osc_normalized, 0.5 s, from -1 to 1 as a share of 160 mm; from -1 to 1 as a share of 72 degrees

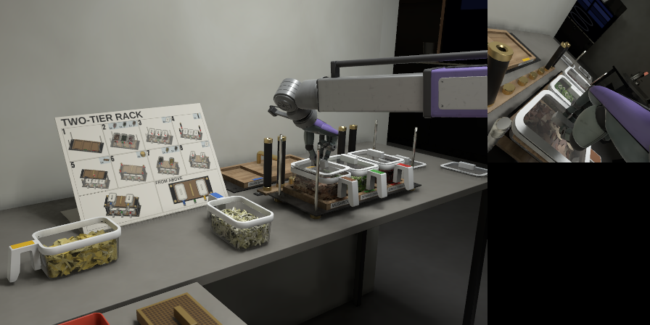R 658 332 928, 0 -9 -100, 43 -90 8, 9, tips 14 35 122, 23 60 122, 5 58 123, -8 28 64, -17 31 57. Base. Camera -539 804 1274, 94 -20 -27, -21 -98 0

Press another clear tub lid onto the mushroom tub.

[-0.008, -0.018, -0.091, 0.047, -0.006, -0.001, 1.00, 0.000, 0.000, 0.000, 0.000, 0.000, 0.000, 0.000, 0.000, 0.000, 0.000, 0.000, 0.000, 0.000, 0.000, 0.000, 0.000, 0.000, 0.000]
